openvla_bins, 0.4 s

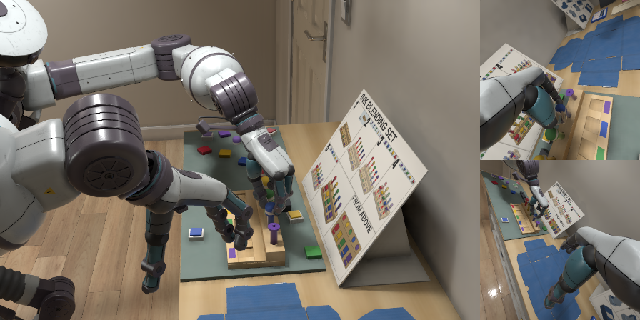R -63 133 750, 3 88 47, 74 -34 58, 119, tips 21 -14 152, 30 130 154, 6 130 155. L 68 99 1187, 5 89 46, -73 -28 62, 9, tips 19 -36 153, 24 -75 155, 9 -56 79. Base. Camera 763, -3 -88 -48

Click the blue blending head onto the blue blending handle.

128 128 128 128 128 128 255 128 128 128 128 128 128 128 128 128 128 125 126 128 128 128 19 124 149 134 125 107 135 128 128 128 128 128 128
